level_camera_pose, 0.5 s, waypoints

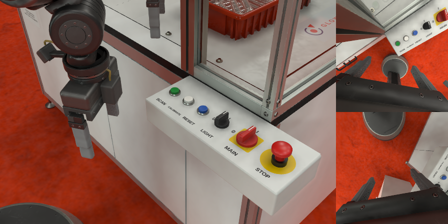R -132 445 494, 0 100 3, 29 -3 96, 98. L -35 387 793, 0 100 0, -7 0 -100, 110. Camera 573, -2 64 77, 100 3 0
R467611373500600503529497596098 L491597448500600500493500400110

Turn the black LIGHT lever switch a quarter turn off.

R474613378502600508559492580090
